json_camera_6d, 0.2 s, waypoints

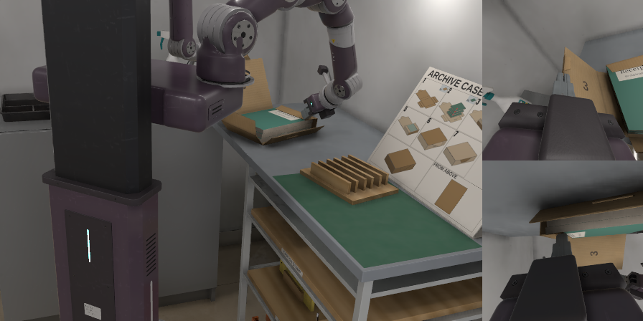R 201 -144 1681, -40 28 87, -85 23 -47, 0. L -39 -326 1725, 57 -1 82, 47 82 -32, 1. Base. Camera 552, 5 -92 -38
{"right": {"position": [0.201, -0.144, 1.681], "rotation": [0.335, 0.931, -0.147, -0.853, 0.234, -0.466], "gripper": 0.000}, "left": {"position": [-0.039, -0.326, 1.725], "rotation": [0.667, -0.575, -0.474, 0.474, 0.818, -0.324], "gripper": 0.001}, "base": [0.000, 0.000, 0.000]}

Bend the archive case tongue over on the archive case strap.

{"right": {"position": [0.201, -0.140, 1.682], "rotation": [0.336, 0.929, -0.155, -0.854, 0.231, -0.466], "gripper": 0.000}, "left": {"position": [-0.033, -0.323, 1.721], "rotation": [0.734, -0.447, -0.511, 0.399, 0.893, -0.208], "gripper": 0.000}, "base": [0.000, 0.000, 0.000]}
